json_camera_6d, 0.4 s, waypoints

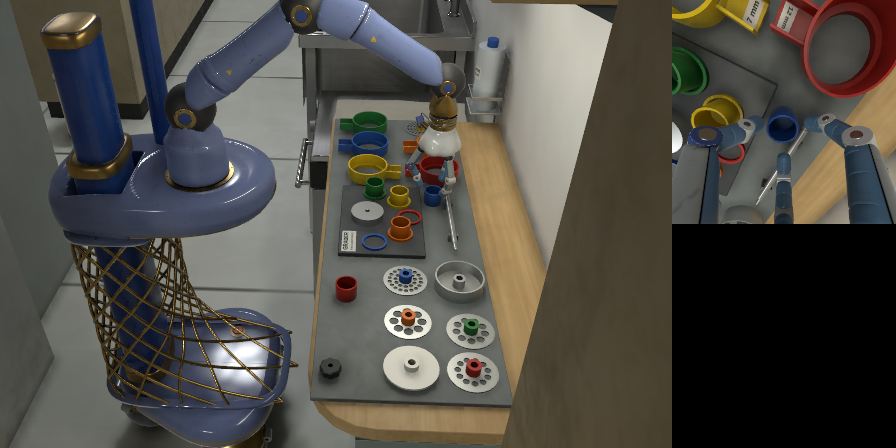R 228 -94 1489, -1 80 60, 99 8 -9, 52, tips 0 -34 147, 30 17 147, -30 17 147. Base. Camera 1742, 0 -80 -60
{"arm": {"position": [0.228, -0.094, 1.489], "rotation": [0.118, -0.598, 0.793, 0.993, 0.078, -0.089], "gripper": 0.052, "thumb": [0.000, -0.034, 0.147], "index": [0.030, 0.017, 0.147], "middle": [-0.030, 0.017, 0.147]}, "base": [0.000, 0.000, 0.000]}

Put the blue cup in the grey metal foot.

{"arm": {"position": [0.227, -0.092, 1.491], "rotation": [0.112, -0.599, 0.793, 0.994, 0.070, -0.088], "gripper": 0.046, "thumb": [0.000, -0.030, 0.147], "index": [0.026, 0.015, 0.147], "middle": [-0.026, 0.014, 0.147]}, "base": [0.000, 0.000, 0.000]}
